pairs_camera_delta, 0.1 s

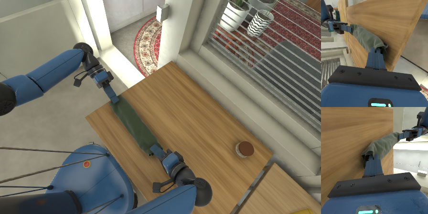R -22 164 629, -60 -36 72, -27 -75 -60, 2. L -197 -31 701, 49 83 25, -43 -2 90, 3. Base. Camera 679, 9 -43 -90

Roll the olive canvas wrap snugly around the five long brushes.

R: position x=+0 y=-1 z=-2 rotation rx=+0.1 ry=+0.0 rz=+0.0 grip=-1 | L: position x=+0 y=-1 z=-2 grip=+3
